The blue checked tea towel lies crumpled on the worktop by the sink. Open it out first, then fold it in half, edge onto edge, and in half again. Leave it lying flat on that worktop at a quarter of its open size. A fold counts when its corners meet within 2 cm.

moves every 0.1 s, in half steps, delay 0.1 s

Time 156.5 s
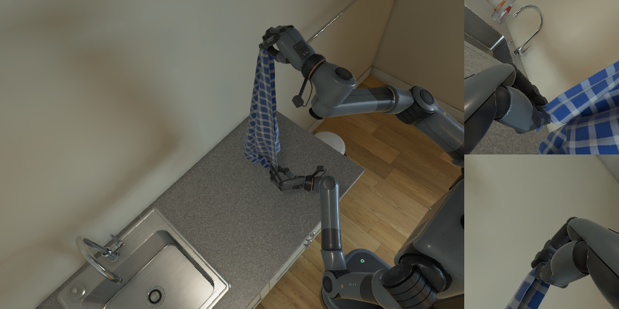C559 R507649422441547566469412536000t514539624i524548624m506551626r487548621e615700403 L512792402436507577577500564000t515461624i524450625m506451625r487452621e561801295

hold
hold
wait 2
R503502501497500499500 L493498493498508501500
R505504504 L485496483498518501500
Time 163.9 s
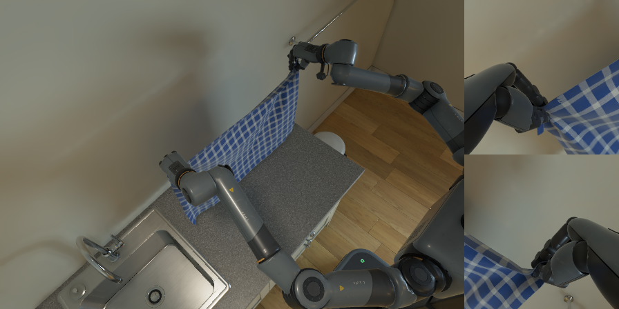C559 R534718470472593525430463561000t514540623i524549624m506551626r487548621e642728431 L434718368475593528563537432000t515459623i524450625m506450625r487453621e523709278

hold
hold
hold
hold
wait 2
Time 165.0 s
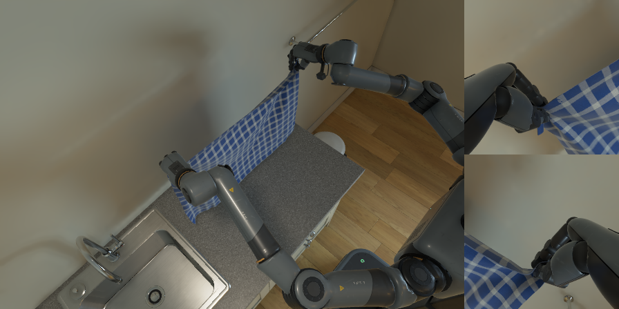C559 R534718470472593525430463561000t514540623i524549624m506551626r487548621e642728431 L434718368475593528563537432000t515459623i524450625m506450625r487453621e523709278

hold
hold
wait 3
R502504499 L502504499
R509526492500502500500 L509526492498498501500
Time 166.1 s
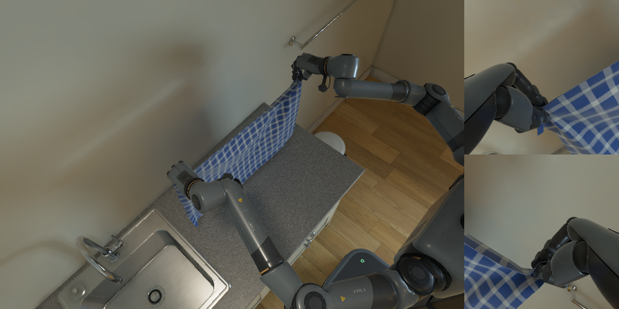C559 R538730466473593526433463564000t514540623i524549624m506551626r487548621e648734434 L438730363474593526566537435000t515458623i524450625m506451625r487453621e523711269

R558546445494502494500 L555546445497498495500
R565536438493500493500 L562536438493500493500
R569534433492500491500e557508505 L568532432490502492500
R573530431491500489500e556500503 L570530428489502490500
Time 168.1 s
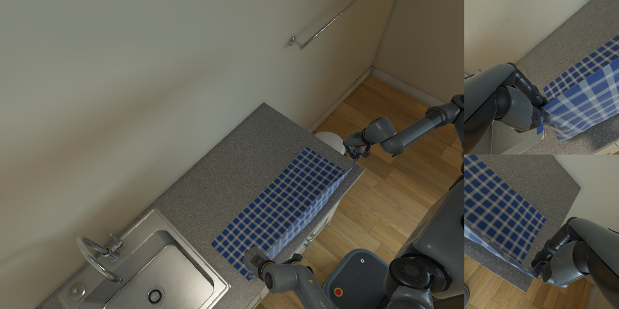C559 R593787413526595484433530568000t514540623i524549625m506551626r487548621e682750433 L493787310500600501572501430000t515458623i524450625m506450625r487453621e560709225

hold
L500498500
hold
hold
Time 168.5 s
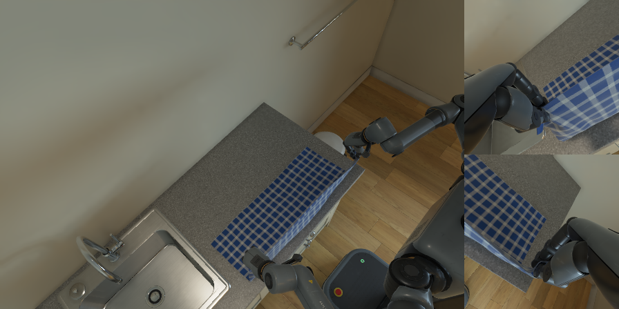C559 R593787413526595484433530568000t514540623i524549625m506551626r487548621e683750433 L493787310500600501572500430000t515458623i524450625m506450625r487453621e560709225

hold
hold
hold
hold
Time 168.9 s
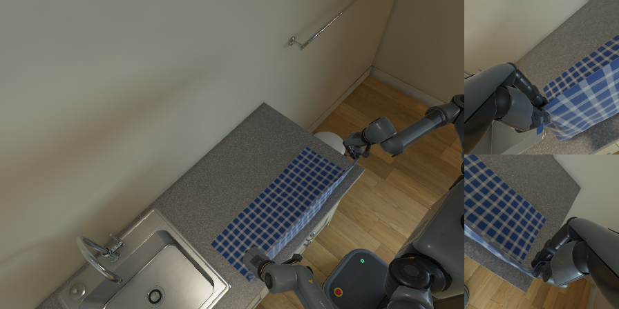C559 R593787413526595484433530568000t514540623i524549625m506551626r487548621e683750433 L493787310500600501572500430000t515458623i524450625m506450625r487453621e560709225

hold
hold
R499502503 L498502501
R489516512504500507500 L487518513
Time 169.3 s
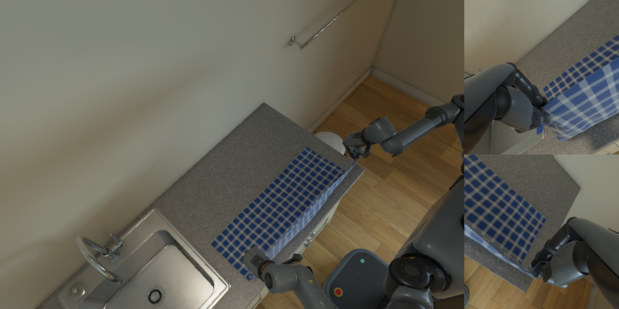C559 R593787413526595484433530568000t514540623i524549625m506551626r487548621e683750433 L493787310500600501572500430000t515458623i524450625m506450625r487453621e560709225

R476534522510500515500 L474536526
R466548533511500521500 L459550537499500498500
R459558540512500523500 L454558543
R455562542510500515500 L452560544496500498500
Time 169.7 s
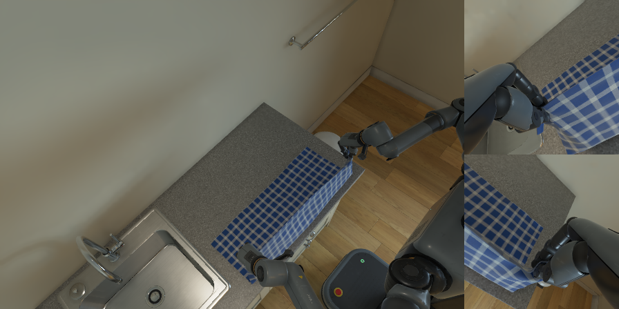C559 R587795418515598490430518569000t514540623i524549625m506551626r487548621e684754432 L486796316501600500572499430000t515458623i524450625m506450625r487453621e551711229

R454562543505500508500 L452558544492500495500
R452562544500500504500 L452560544491500494500
R453560546 L450560545494500494500
R455556545499500503500 L454556543494500494500e447528571
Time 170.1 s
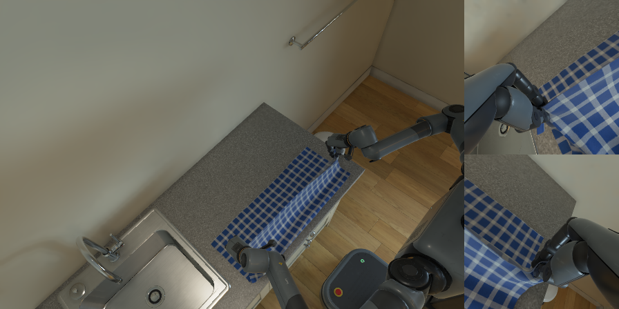C559 R577809428510599492429512570000t514540623i524549625m506551626r487548621e681761430 L476809325506600495571492430000t515458623i524450625m506450625r487453621e535718242

R457556541498500501500 L455552542491500494500
R459554540493500497500 L457548541491500494500
R459550540492500495500 L459550537491500494500
R459548537494500494500 L460548534494500494500
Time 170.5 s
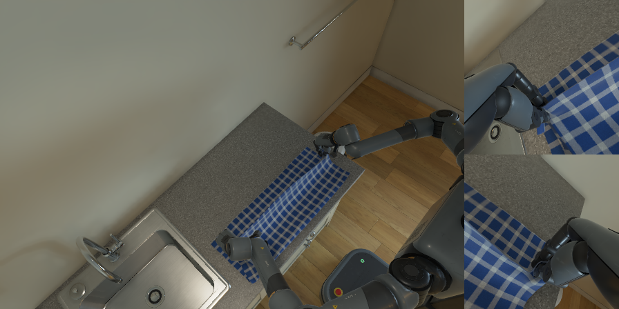C559 R567821436512599489429516569000t514540623i524549625m506551626r487548621e672766429 L466821334512599489571484431000t515458623i524450625m506450625r487453621e525724257

R462544533494500494500e448506497 L463546532494500494500
R467540530e457504496 L470540528
R472534527500500500500 L474534526
R477532524 L476530522
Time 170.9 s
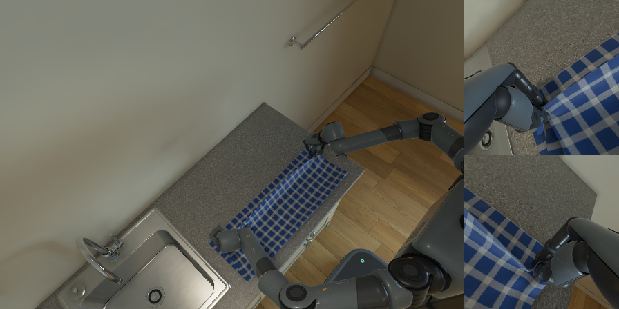C559 R560831443515598485430522568000t514540623i524549625m506551626r487548621e661768428 L459831340516598486570479432000t515458623i524450625m506450626r487453621e520732271

R480528522 L479528520
R487518513 L489518512
hold
hold
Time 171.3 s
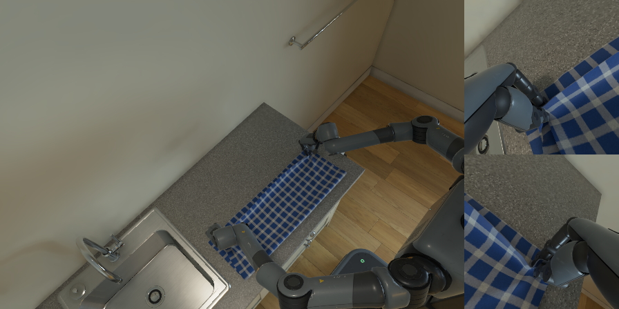C559 R556836447515598485430521568000t514540623i524549625m506551626r487548621e656770426 L455835344515598486570479432000t515458623i524450625m506450626r487453621e519738279

hold
hold
hold
R515482486503500501500 L513484483501500502500
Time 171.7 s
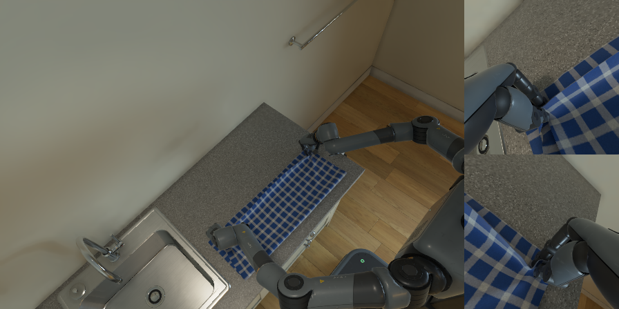C559 R556836446515598485430521568000t514540623i524549625m506551626r487548621e656770426 L455835344515598486570480432000t515458623i524450625m506450626r487453621e519738279

R532460468505500504500 L528462466505500504500
R547442454507500507500 L540442451508500509500
R555432445507500507500 L552430444508500509500
R557428443505500504500 L557426443510500508500
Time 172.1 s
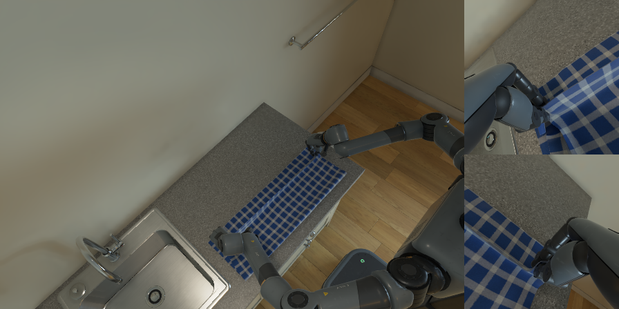C559 R563826440511599490429515569000t514540623i524549625m506551626r487548621e665769428 L461827337510599489571485431000t515458623i524450625m506450626r487453621e521731267

R556432446504500502500e555470508 L553428446509500506500
R553432448503500501500 L550430448508500505500
R553432448503500501500 L549430450509500506500
R554430447503500501500 L552428447509500506500
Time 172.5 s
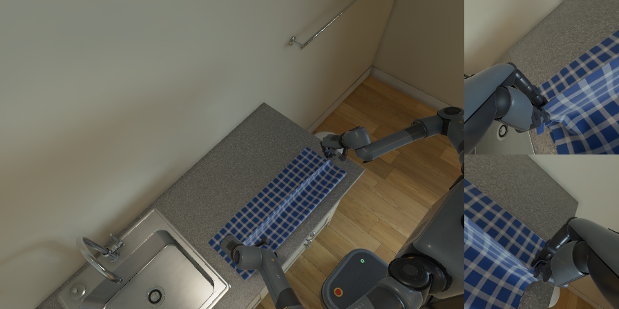C559 R575811428508599493429510570000t514540623i524549625m506551626r487548621e678763430 L473811326504600496571494430000t515458623i524450625m506450626r487453621e531720247

R556428446502500496500 L552426447506500506500
R552432451496500486500 L545428455505500504500
R543436459488502477500 L536434463e563482454
R534444467484502470500 L525442472
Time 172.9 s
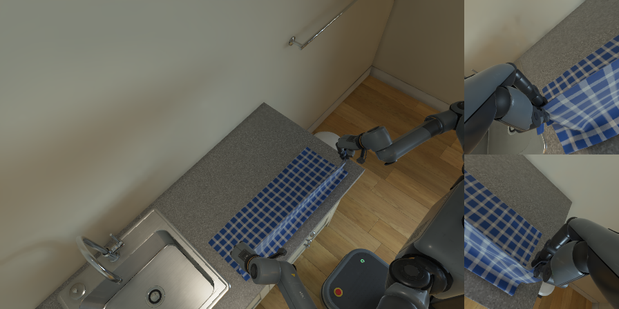C559 R587796417512599492430514570000t514540623i524549625m506551626r487548621e685757431 L483796316499600500572501430000t515458623i524450625m506450625r487453621e546712233

R525456475486500473500e471470514 L517456482
R502492499497498495500e495488503 L495494503
R477530524508498516500 L474532526
R463554539512500523500 L459552540499500498500
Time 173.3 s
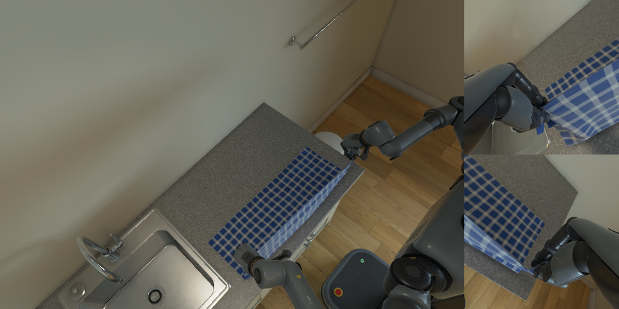C559 R590790414521597487431524569000t514540623i524549625m506551626r487548621e682752433 L485791314500600500572500430000t515458623i524450625m506450625r487453621e552711228

R458562545510500520500 L455560545496500498500
R455564545506498513500 L455560545495500496500
R455562545 L456558544495500496500
R454560547499500503500 L458558543494500494500
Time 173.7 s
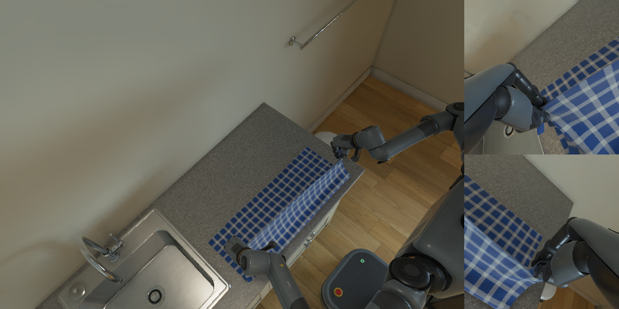C559 R580803423509599493429511569000t514540623i524549625m506551626r487548621e683758431 L475804324503600497571496430000t515458623i524450625m506450626r487453621e538715239

R454558547 L458556543494500494500
R456560546497500499500 L460554541494500494500
R456556544496500498500 L461554539491500494500
R458554543494500494500 L462552538491500494500
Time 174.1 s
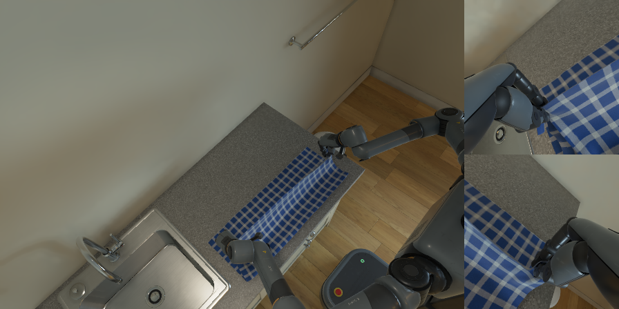C559 R571816432510599491429513569000t514540623i524549625m506551626r487548621e676764430 L467816332509599493571489430000t515458623i524450625m506450626r487453621e527722253

R460552541493500493500e450510498 L464548537491500494500
R462550538494500494500e450506498 L465544534494498494500e477530573
R465546534494500494500 L468542532494500494500
R470540531 L473536529
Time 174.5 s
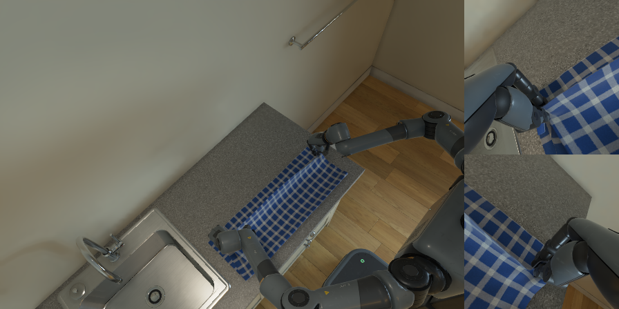C559 R563825440514598487430519568000t514540623i524549625m506551626r487548621e665767429 L460826339514598487570481431000t515458623i524450625m506450626r487453621e520730269

R474534526 L475534525498500501500
R477532524 L476532522
R478530521 L479528520
R487518513 L489518512
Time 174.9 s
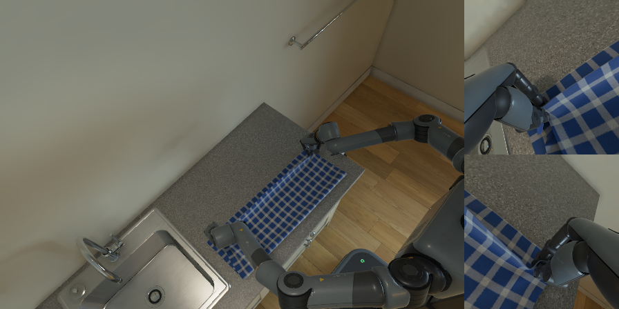C559 R557834446516598485430522568000t514540623i524549625m506551626r487548621e657769427 L453834345515598485570479432000t515458623i524450625m506450626r487453621e519737280

R496506505
hold
hold
hold
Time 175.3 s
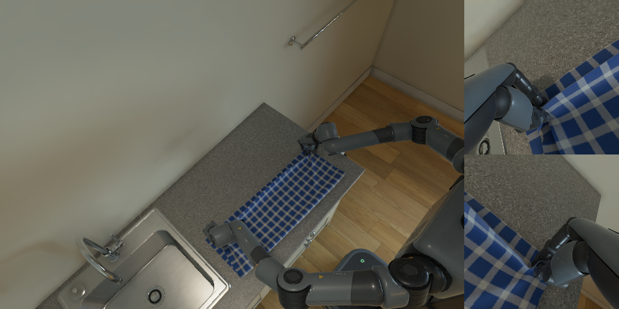C559 R556835447515598485430521568000t514540623i524549625m506551626r487548621e655770426 L452835346515598486570479432000t515458623i524450625m506450626r487453621e518740283

hold
hold
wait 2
L500502500
hold
